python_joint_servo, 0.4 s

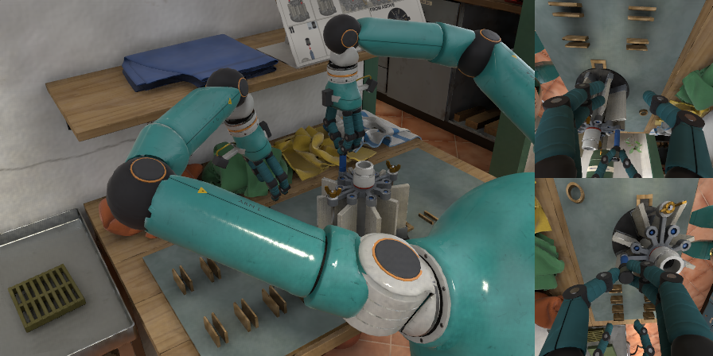R joints 132 44 -70 87 110 -103 -105, 481 -16 241, -2 0 -100, -100 0 2, 7, tips 0 -13 145, 12 12 147, -12 10 147. L joints 133 79 -88 105 -57 78 52, 490 161 207, 0 -30 -95, 100 -1 1, 53, tips 0 36 145, 12 -35 147, -12 -35 147. Torso joints 381. Base. Camera -257 574 753, 74 -41 -53, -51 -86 -6
right.servo_j([2.305, 0.774, -1.227, 1.520, 1.929, -1.792, -1.824])
right.gripper.move(0.007)
right.move_thumb(0.000, -0.013, 0.145)
right.move_index(0.012, 0.012, 0.147)
right.move_middle(-0.012, 0.010, 0.147)
left.servo_j([2.322, 1.380, -1.536, 1.827, -1.002, 1.360, 0.907])
left.gripper.move(0.053)
left.move_thumb(0.000, 0.036, 0.145)
left.move_index(0.012, -0.035, 0.147)
left.move_middle(-0.012, -0.035, 0.147)
torso.move(0.381)
base.move(0.000, 0.000, 0.000)

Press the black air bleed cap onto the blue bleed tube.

right.servo_j([2.311, 0.773, -1.225, 1.513, 1.931, -1.798, -1.827])
right.gripper.move(0.000)
right.move_thumb(0.000, 0.000, 0.139)
right.move_index(0.012, 0.001, 0.143)
right.move_middle(-0.012, 0.000, 0.142)
left.servo_j([2.321, 1.380, -1.536, 1.827, -1.003, 1.359, 0.907])
left.gripper.move(0.054)
left.move_thumb(0.000, 0.035, 0.146)
left.move_middle(-0.012, -0.034, 0.147)
